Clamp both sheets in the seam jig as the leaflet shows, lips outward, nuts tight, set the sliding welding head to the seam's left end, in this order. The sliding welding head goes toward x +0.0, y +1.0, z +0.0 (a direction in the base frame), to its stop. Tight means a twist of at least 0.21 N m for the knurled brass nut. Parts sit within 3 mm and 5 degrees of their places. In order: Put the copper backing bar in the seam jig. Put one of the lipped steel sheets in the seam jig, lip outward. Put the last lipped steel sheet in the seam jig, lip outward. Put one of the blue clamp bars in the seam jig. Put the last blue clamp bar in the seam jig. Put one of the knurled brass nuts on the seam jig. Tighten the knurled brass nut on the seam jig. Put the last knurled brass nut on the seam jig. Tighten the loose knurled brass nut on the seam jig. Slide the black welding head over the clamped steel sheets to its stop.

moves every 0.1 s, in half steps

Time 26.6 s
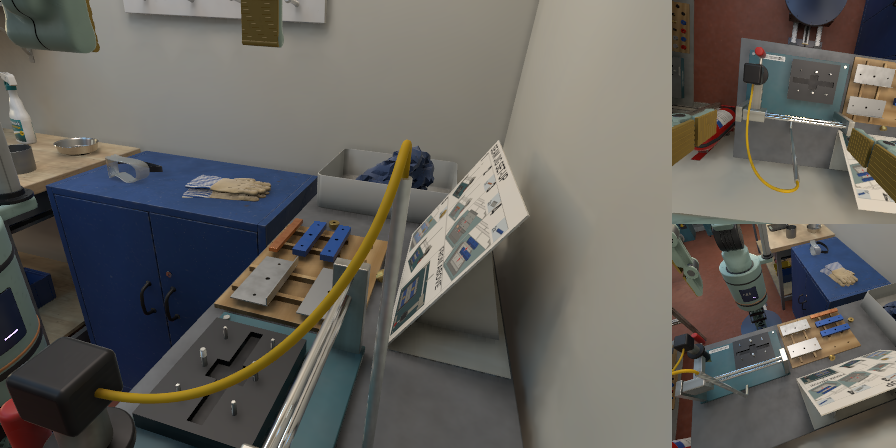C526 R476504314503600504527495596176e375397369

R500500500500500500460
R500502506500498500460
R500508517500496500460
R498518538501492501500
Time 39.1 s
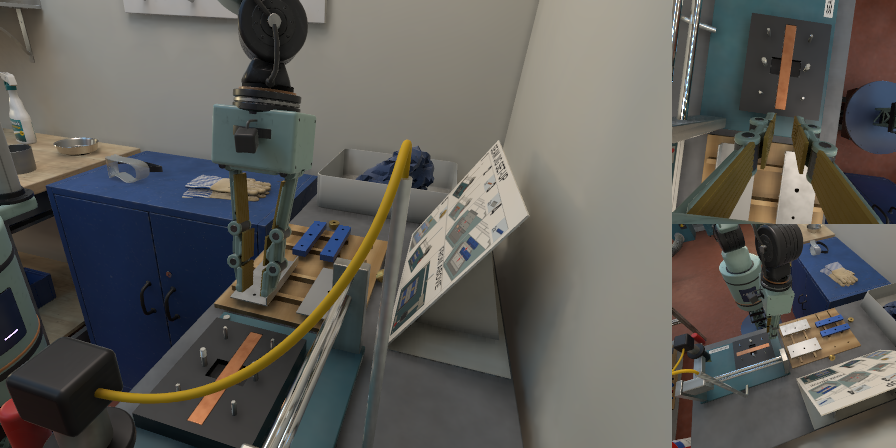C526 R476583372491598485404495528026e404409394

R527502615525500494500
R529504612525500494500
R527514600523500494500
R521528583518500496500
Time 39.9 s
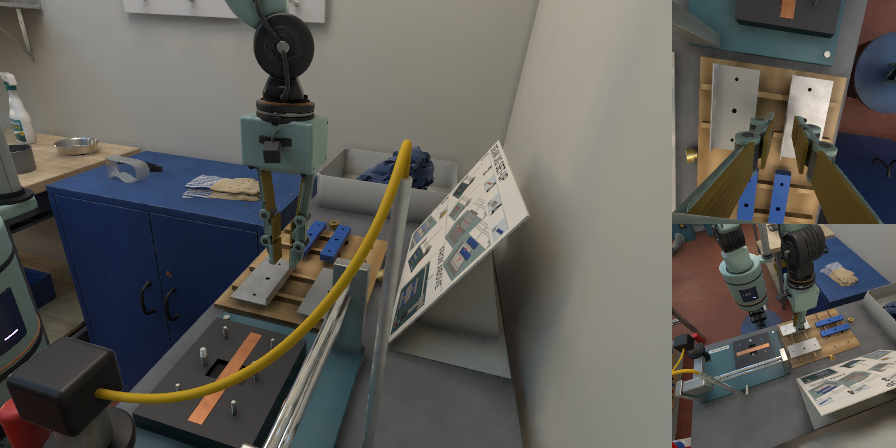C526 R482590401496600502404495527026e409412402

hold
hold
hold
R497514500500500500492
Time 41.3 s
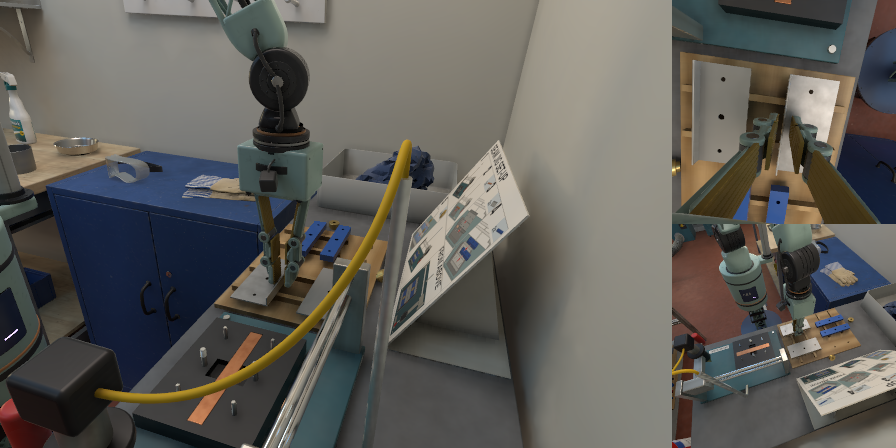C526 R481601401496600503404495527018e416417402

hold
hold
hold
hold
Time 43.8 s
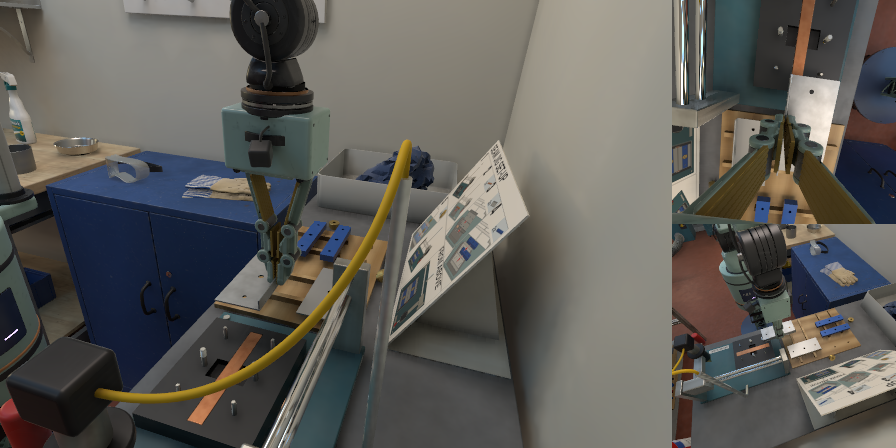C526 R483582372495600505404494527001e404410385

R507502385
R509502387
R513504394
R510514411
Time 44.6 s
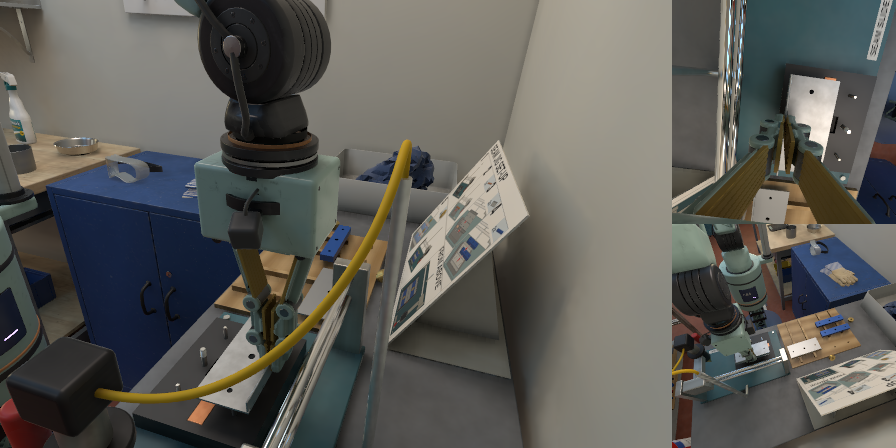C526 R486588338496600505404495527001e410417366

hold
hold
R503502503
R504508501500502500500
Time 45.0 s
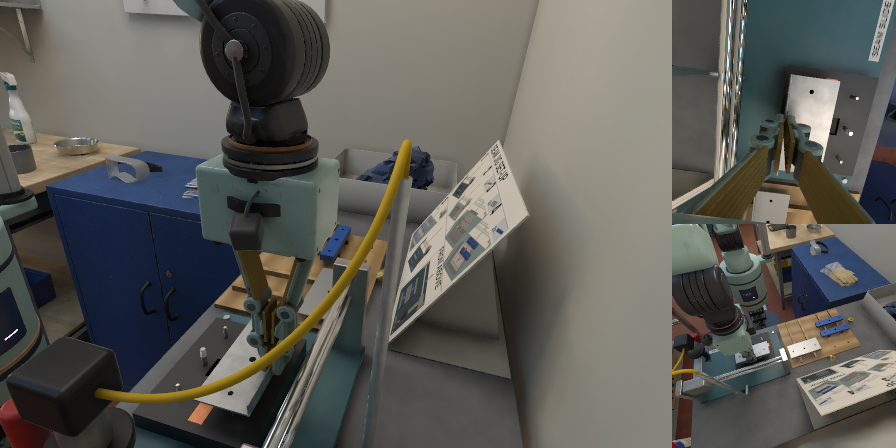C526 R487589338496600503404495527001e410417367

R504512501
R503510500
R500504500
hold
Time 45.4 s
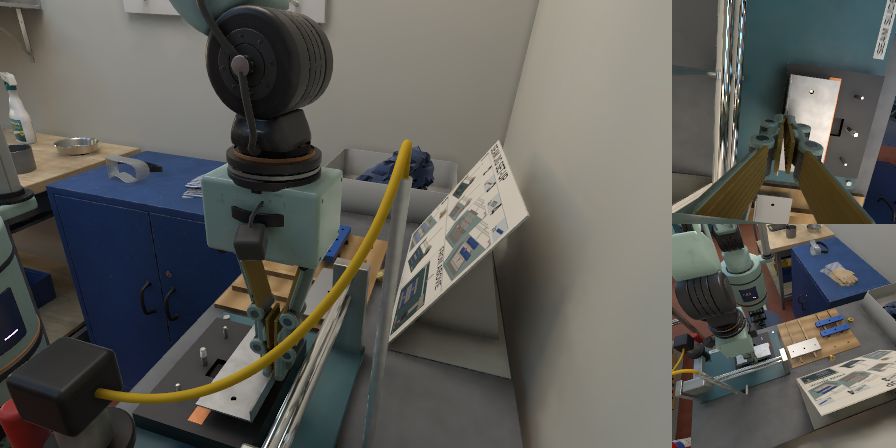C526 R487591338496600503404495528001e412418366

R500498500
hold
R500500500
R500504500
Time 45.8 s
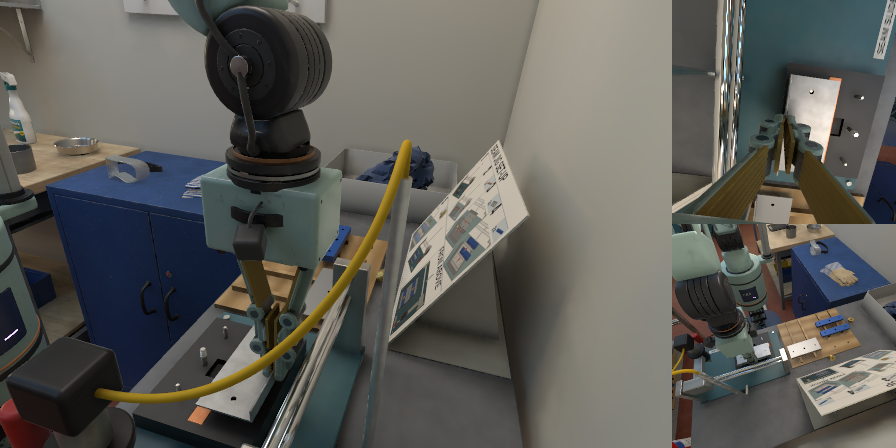C526 R487591338496600503404495528001e412418366

R500512500
R500520500
R503524500
R503522500
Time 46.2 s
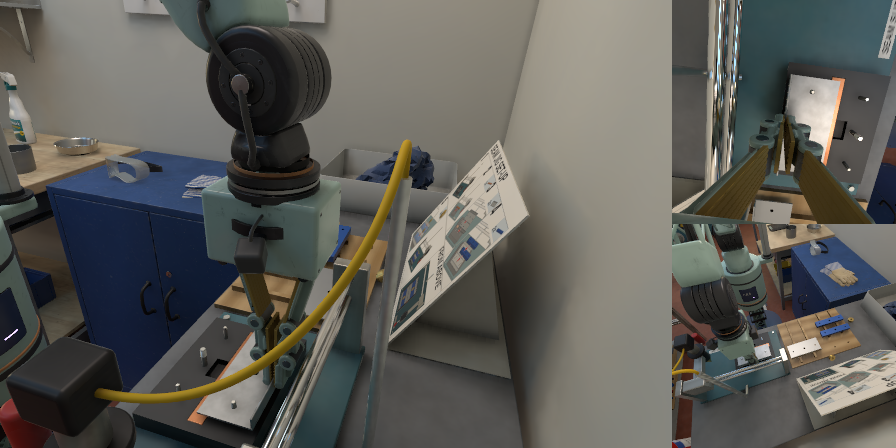C526 R487595338496600503404495527001e414420365

R503518500501500501500
R503510500500500500500
hold
hold
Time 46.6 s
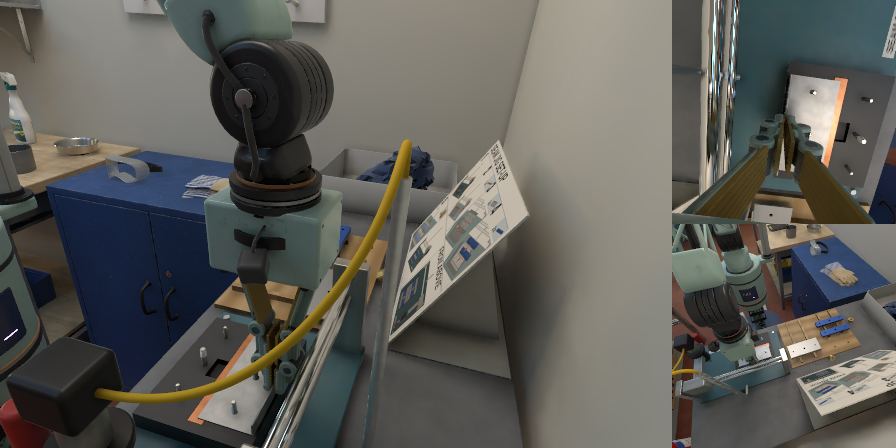C526 R487597338495600504404495527001e416421365

R503508500500500500514
R503508500500500500509
hold
R500504500
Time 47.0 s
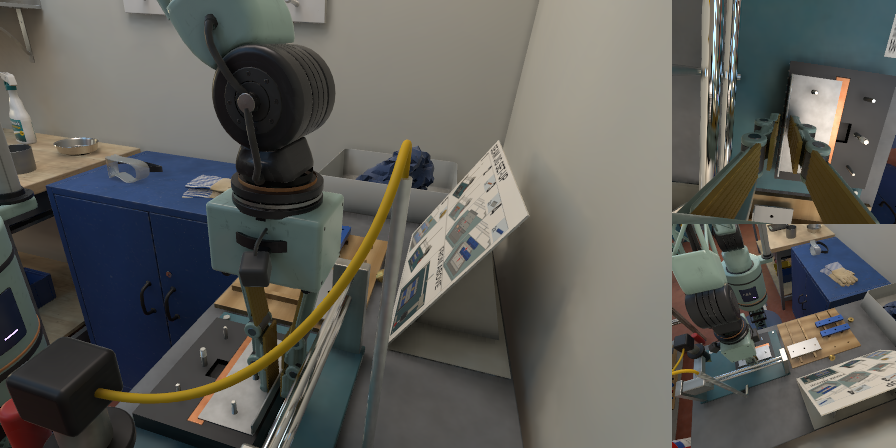C526 R488598338495600504404494527015e416422365

R499496501
R500484503
R500462511
R500436525
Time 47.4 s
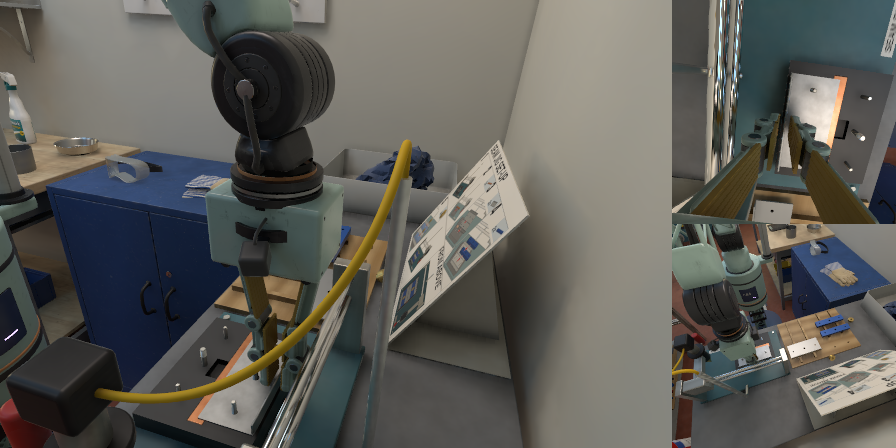C526 R488594339496600504404495527015e414420366

R501432550
R507446578
R511472602
R515488615
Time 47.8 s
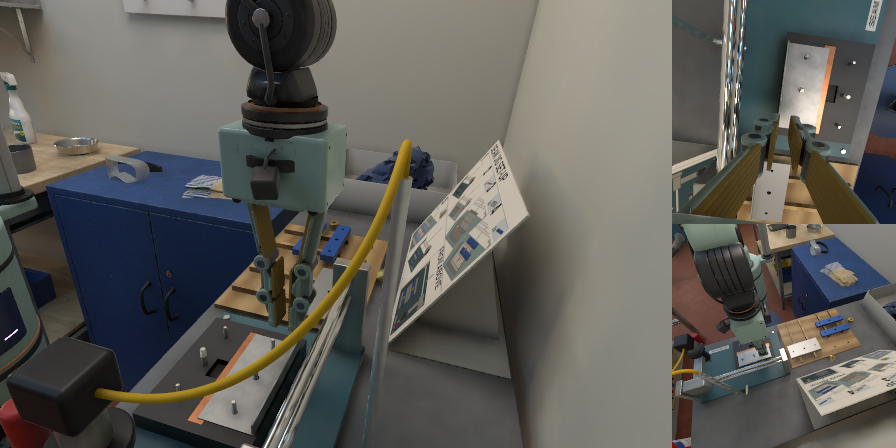C526 R489583354496600503404495527015e408413377

R529498615
R548502610
R566506603
R579506596
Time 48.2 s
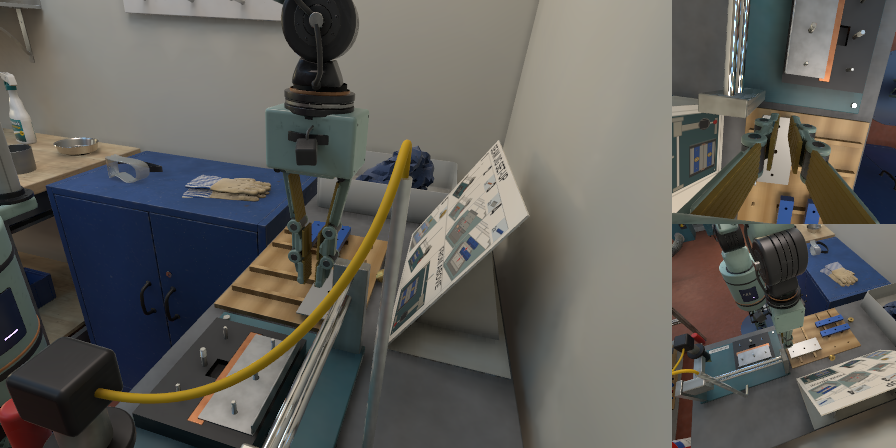C526 R498582378495600502404495527015e413415390

R578514584
R566528567
R547538544
R524536521
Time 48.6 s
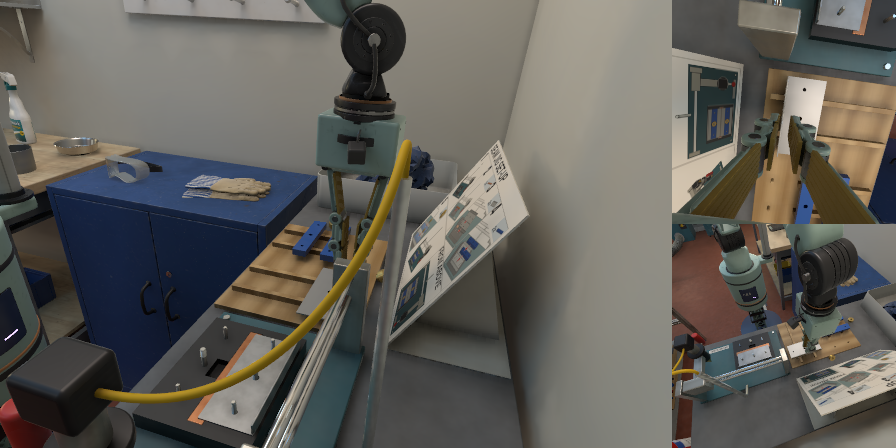C526 R512587393494600502404493527015e424424398

R507522504
hold
R500502497
hold
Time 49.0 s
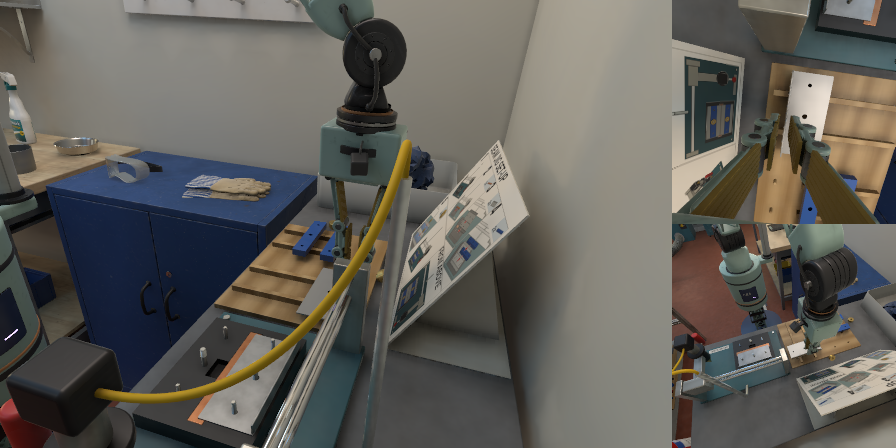C526 R513590393495600503404494527015e426425397

hold
hold
R499512499500500500503
R494524497
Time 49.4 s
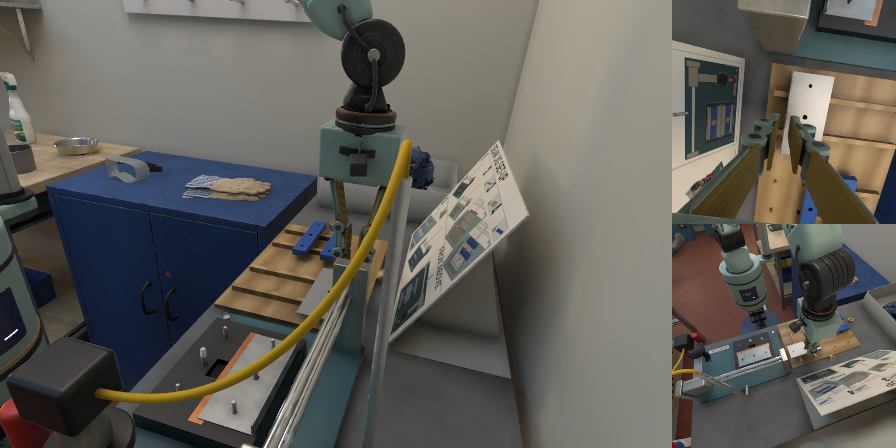C526 R513591393495600504404495527015e426425397

R496538496
R496544496
R497538497
R499522499
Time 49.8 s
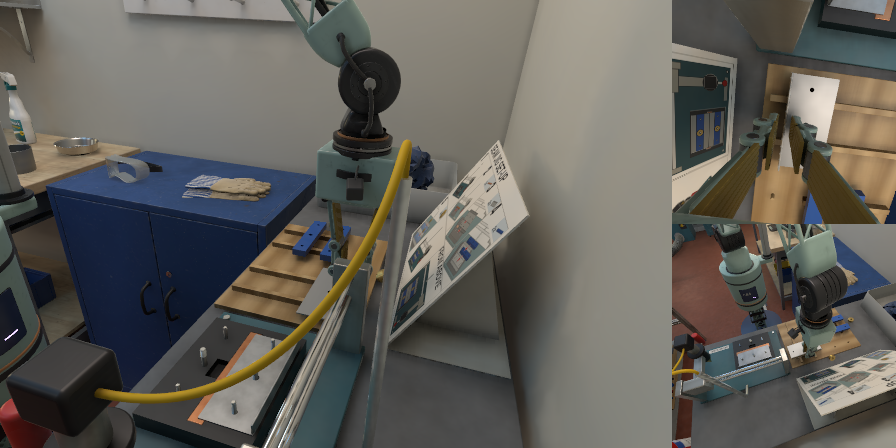C526 R512600392495600504404494527018e430429396

R499506499
R500502500
hold
hold
R500500500500500500482
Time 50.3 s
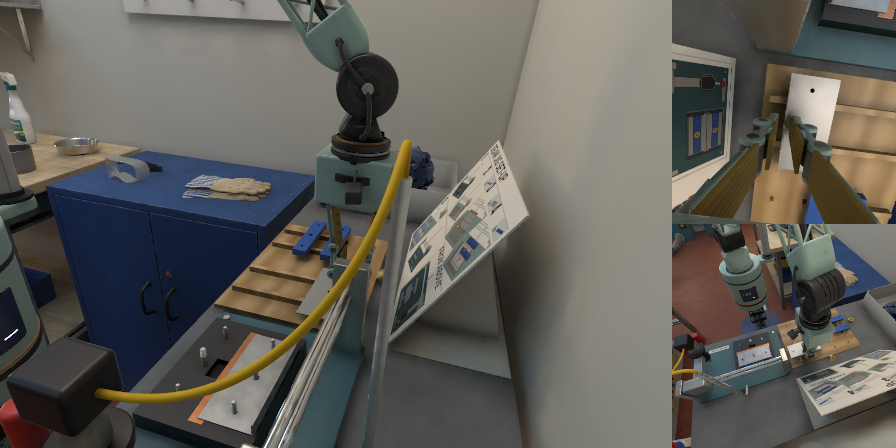C526 R512600392495600504404495527018e430429396

hold
hold
hold
hold
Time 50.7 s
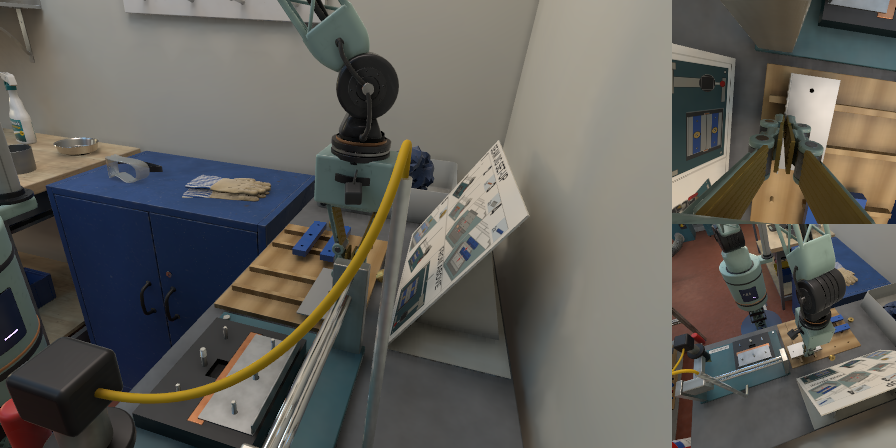C526 R512600392495600504404494527001e430429396

hold
R500494500
R500484500
R500462500
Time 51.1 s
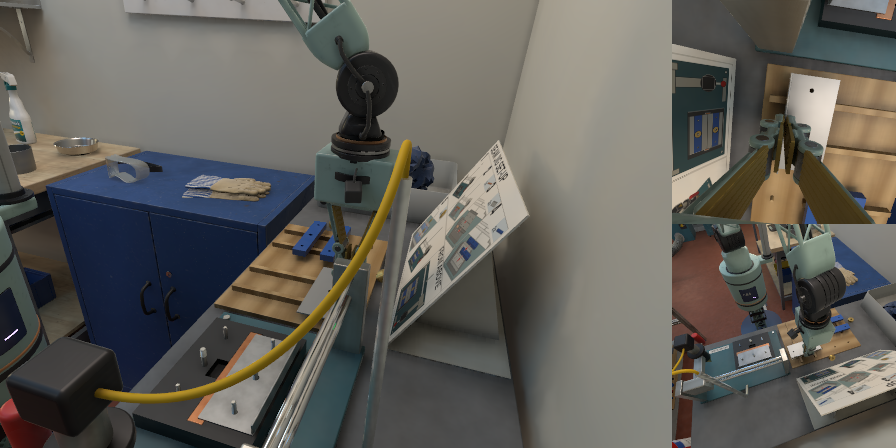C526 R512599392495600503404495527001e429428396

R497436500
R486422497500500500500
R469426491
R460448489
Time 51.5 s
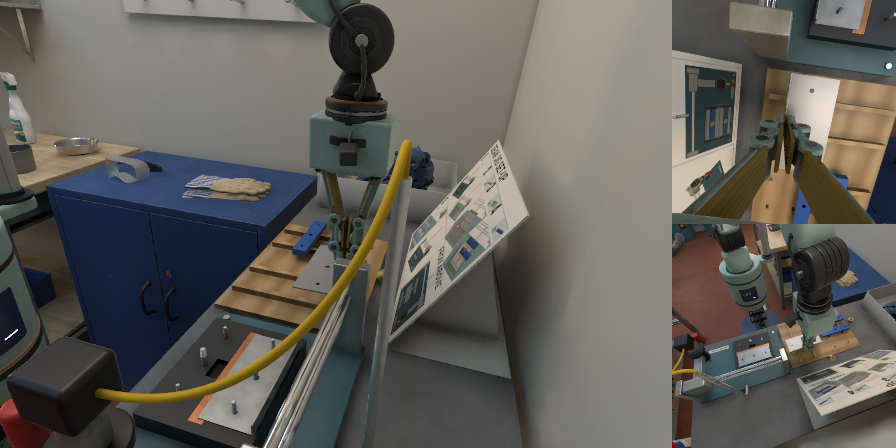C526 R508585391497600503404496527001e420420396

R466472489
R480492491
hold
hold
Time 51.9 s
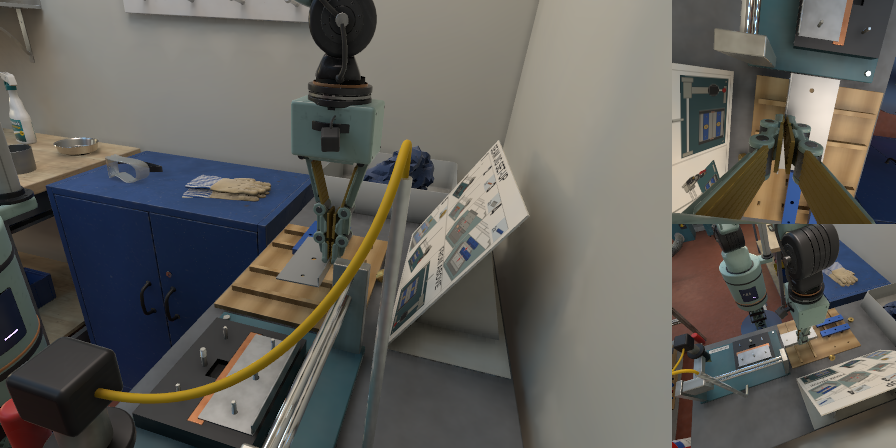C526 R503581389496600504404496527001e415416395

hold
hold
R487498493500502500500
R476498484500508500500
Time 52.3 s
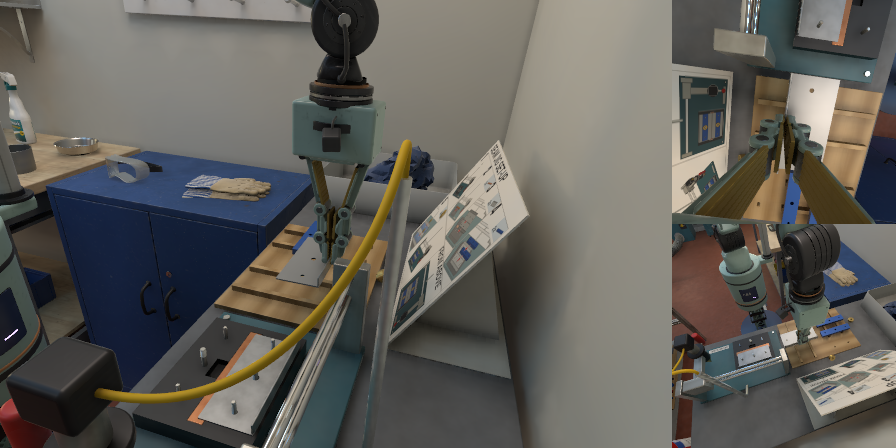C526 R503581389496600503404495528001e415416395

R465498473500526500500
R458498466501548501500
R451500462501564501500
R451500462500574503500
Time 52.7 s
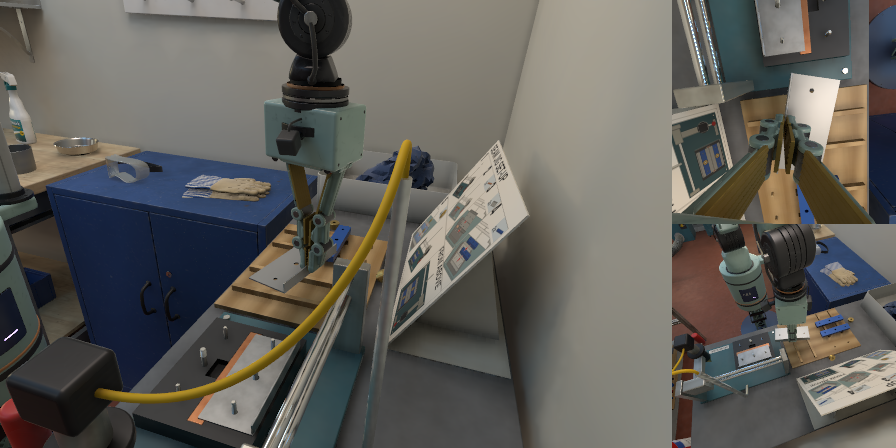C526 R493582382498600505418496557001e409412391

R455498466500578503500
R459496470499576504500
R460498472499576504500
R463500472500578503500
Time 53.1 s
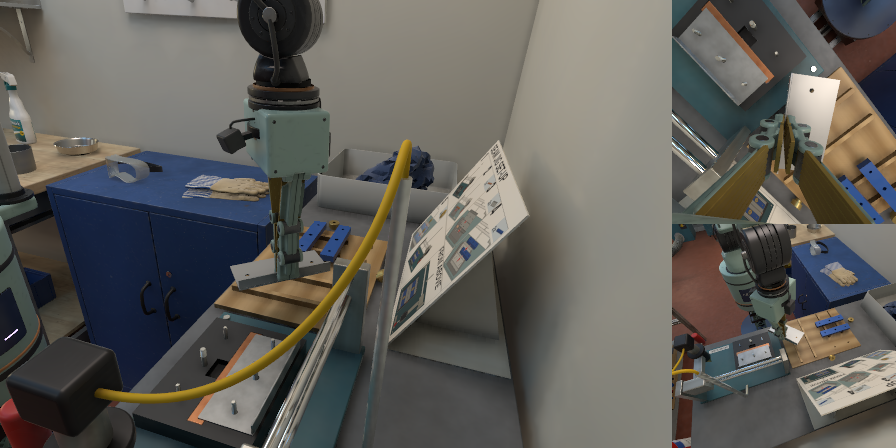C526 R483581375501600506464495593001e404409388

R463500472500578503500
R463498472500578503500
R463498472500578503500
R463498472500576503500
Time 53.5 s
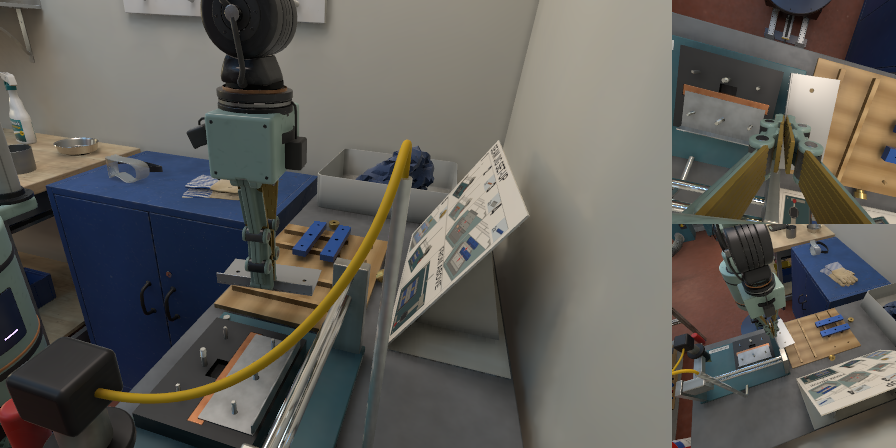C526 R475582370504600505523494597001e400407385

R463498469500578503500
R466498469499578501500
R466500469499578501500
R465500467500578503500
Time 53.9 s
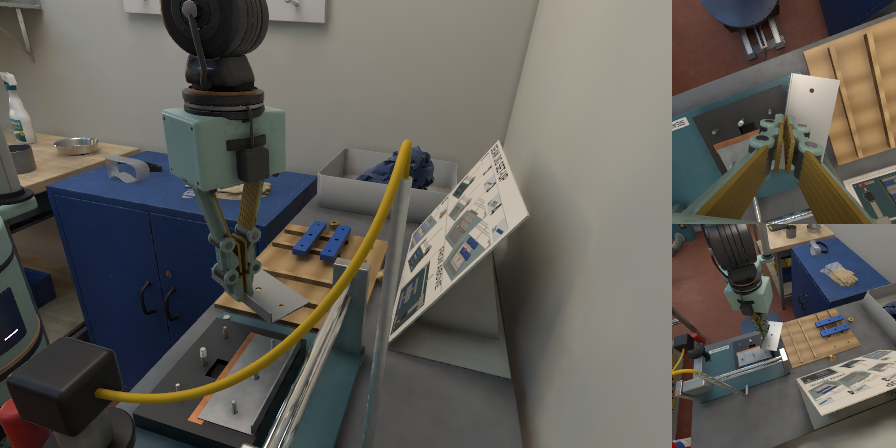C526 R467582364506600502574494567001e395405381

R462500467501576501500
R460500466500576500500
R461502463499578501500
R459508462500576503500
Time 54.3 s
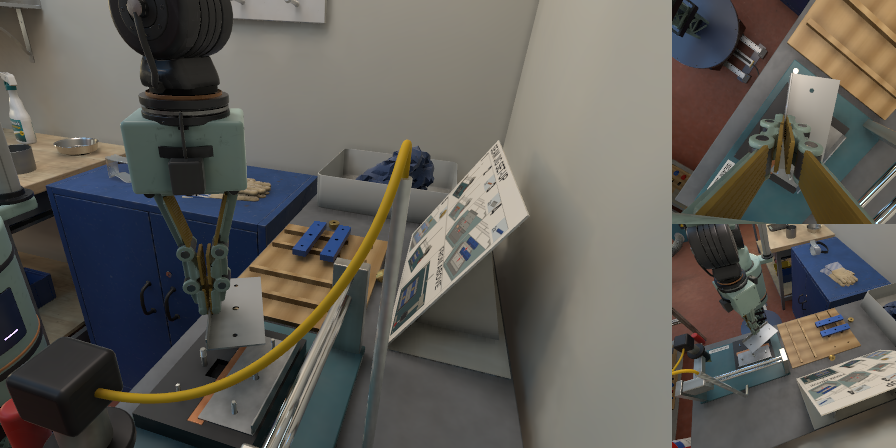C526 R459582358506600499599494514001e391403377

R465516467500566503500
R472522474499554501500
R483524483497534500500
R492520491499514501500
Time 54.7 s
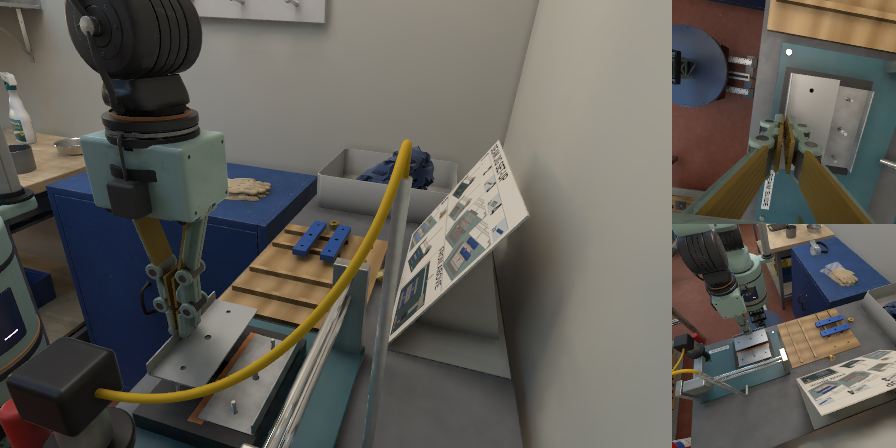C526 R454587352505600497596495474001e391404373

R496510499
hold
R500498500
R501498501499500499500
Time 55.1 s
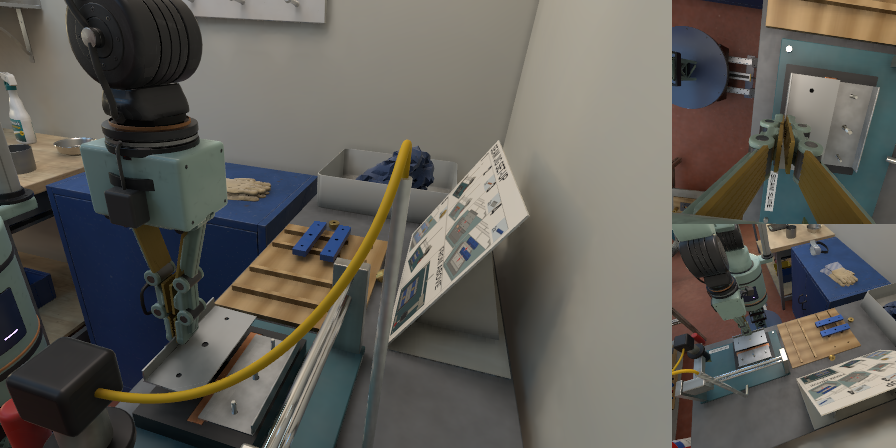C526 R453588352504600497596495473001e392405372

hold
R500498500
R499500499
R496504499
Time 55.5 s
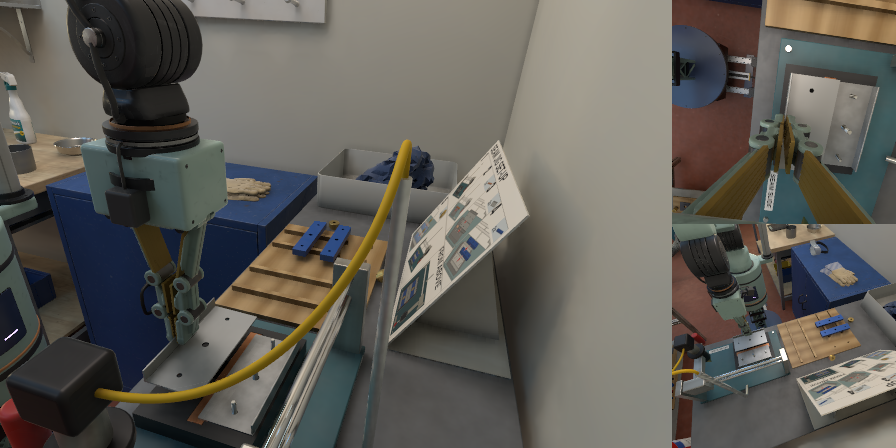C526 R453588352504600496596495473001e392405373

R493508499
R494510497
R499510499
R500506500
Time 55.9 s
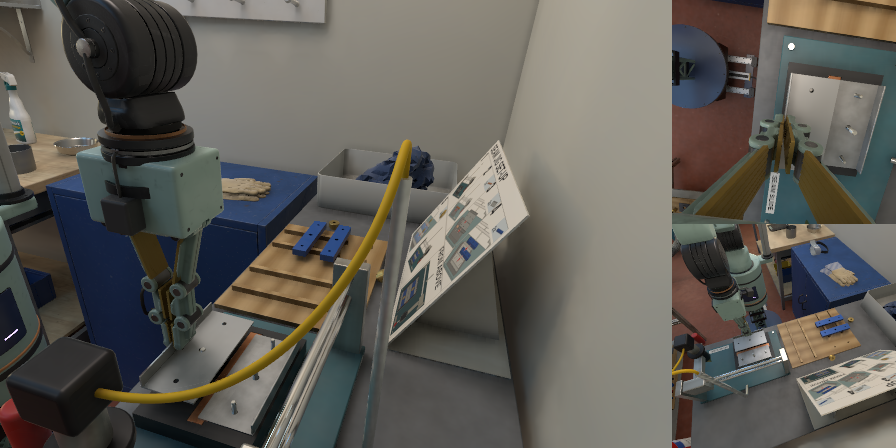C526 R452591351504600497596495473001e393405372

hold
hold
hold
R499506499
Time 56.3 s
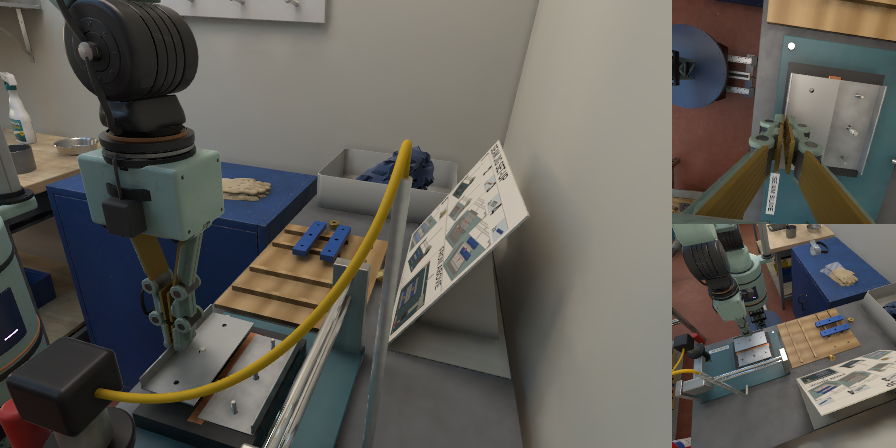C526 R452591351504600496596495473001e394406372

R497512497
R499520499
R499522499
R500522497499498501500
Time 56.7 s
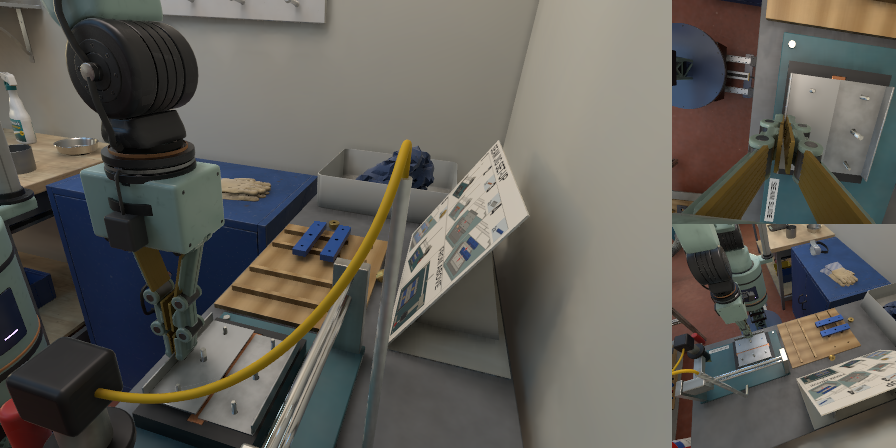C526 R452596351504600496596495473001e397407370

R499516499
hold
R499502499
hold
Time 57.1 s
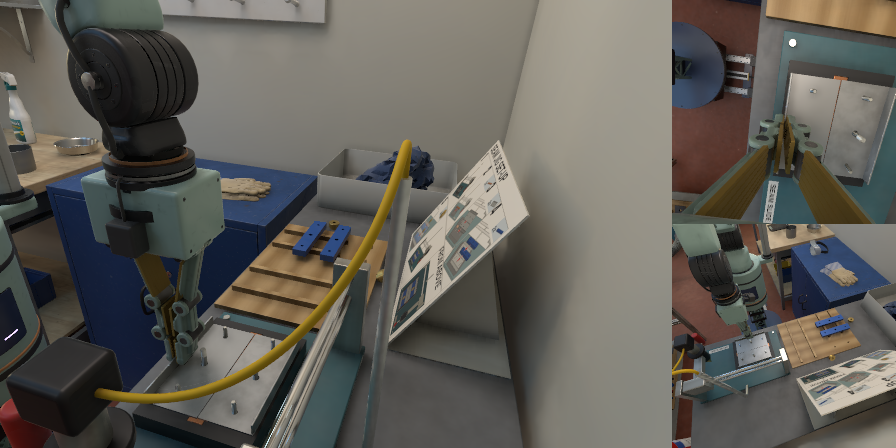C526 R452597351505600497596495474001e398408370

hold
R499504499500500500514
R499504499500500500509
hold
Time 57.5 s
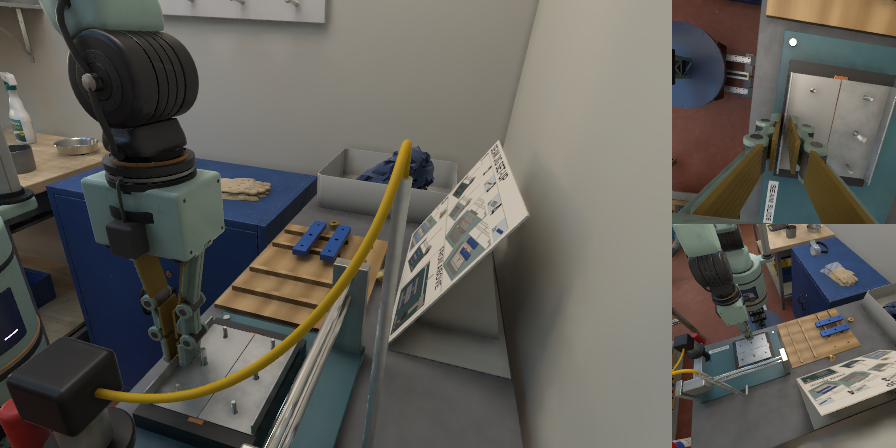C526 R452597351505600497596495474015e398409370

hold
R501494501
R500484503
R501464510
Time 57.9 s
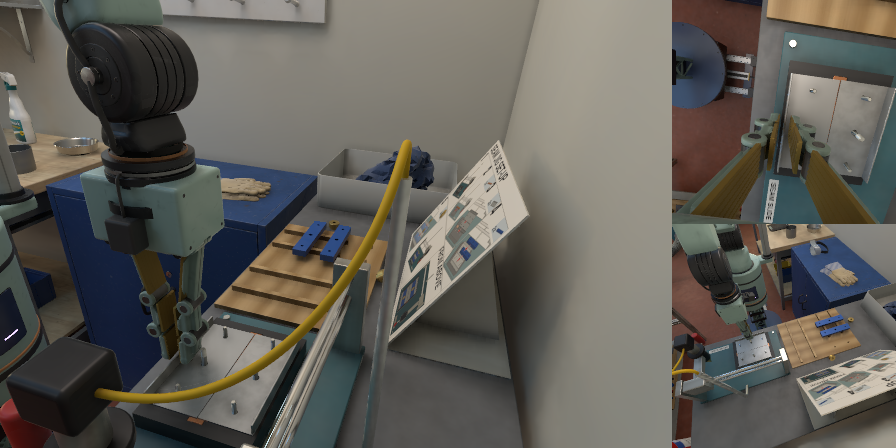C526 R452595352505600497596495474015e397408370

R508442520
R520434548
R532448584
R544468606
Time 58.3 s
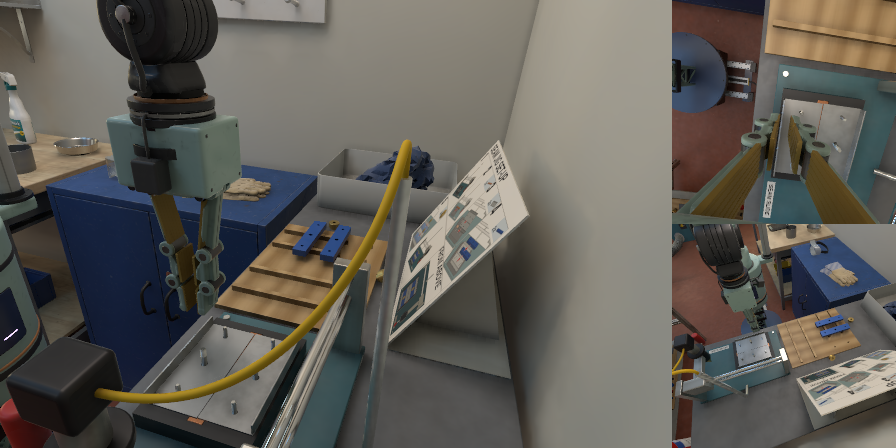C526 R457583365505600496596494474015e390402379

R545488610
R542500610
R545504613
R545504616
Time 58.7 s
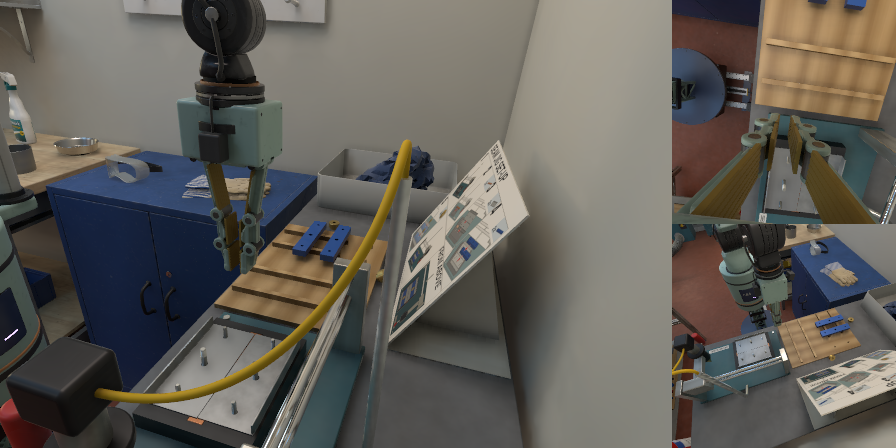C526 R466582389504600494596495474015e394403393

R545502616
R546502618
R546500618
R548502619
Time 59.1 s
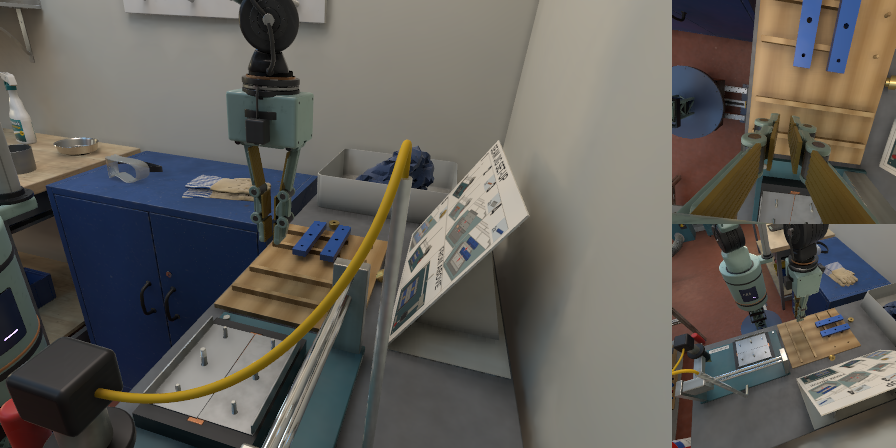C526 R476582414504600494596495474015e400406406

R552502618
R553502616
R552504612
R548514602
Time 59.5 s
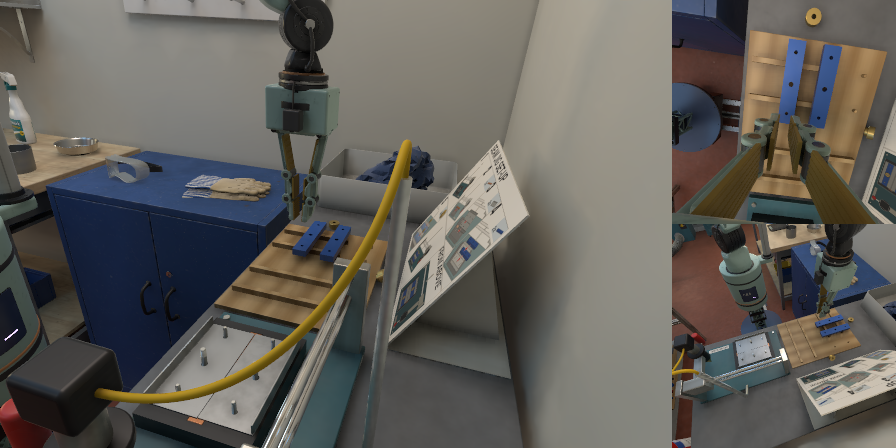C526 R487582438504600494596495474015e407412419

R541528584504502499500
R527536558
R511534531
R501524510
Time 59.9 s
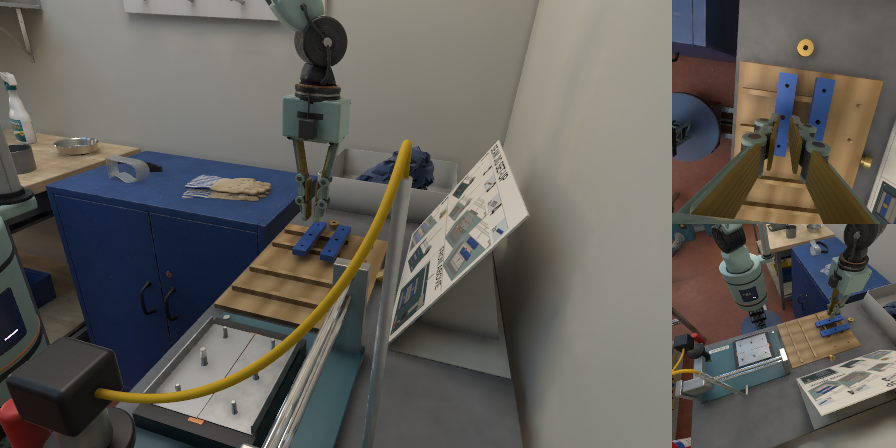C526 R491589448503600495596495473015e414418426

hold
hold
hold
hold
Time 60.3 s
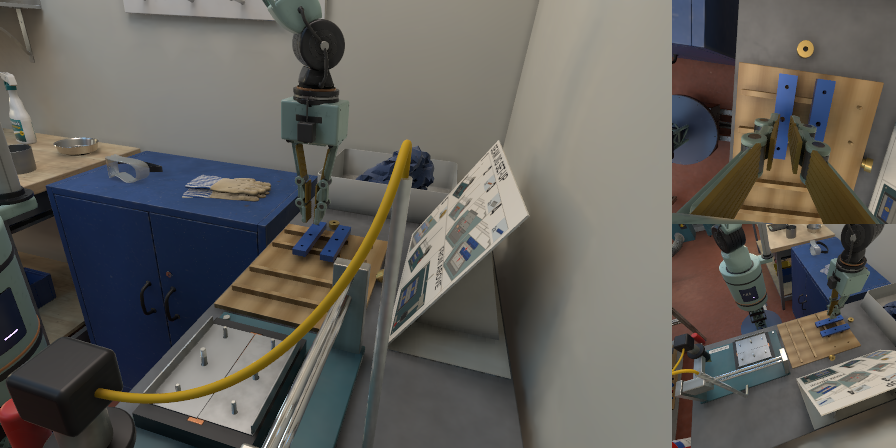C526 R491590449504600496596495473015e414418426

R499506499500500500531
R497512500
R497520500
R499524499
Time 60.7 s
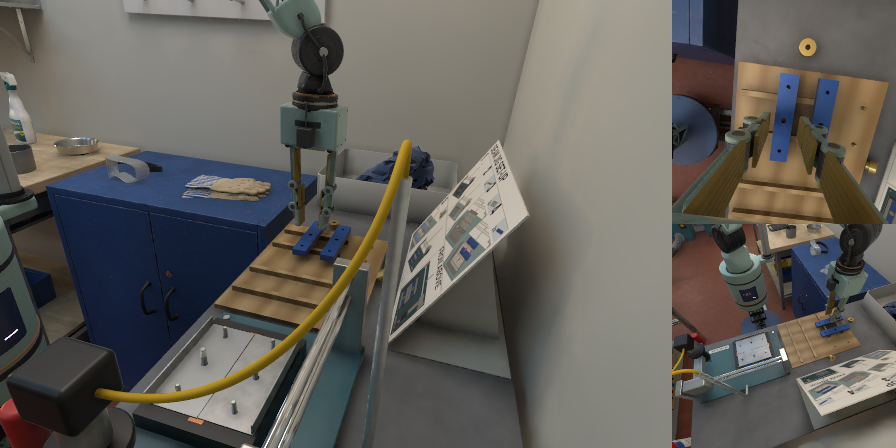C526 R491593448504600496596495473046e415419426

R500532497
R499538499
R500530500
R501516501501500499500
